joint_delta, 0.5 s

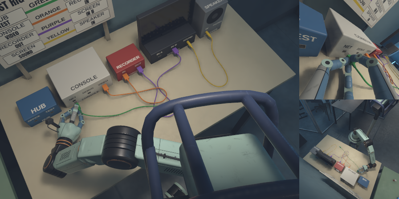R joints -43 60 72 94 -85 41, 576 246 45, 66 -71 -22, -71 -70 12, 5, tips 0 -6 143, 12 4 145, -13 4 145. Torso joints 230. Base. Camera 11 304 1113, 34 -26 -90, -65 -76 -2

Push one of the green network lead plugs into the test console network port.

R502510484496498493495t500502499i487498494m513497494 B500500500
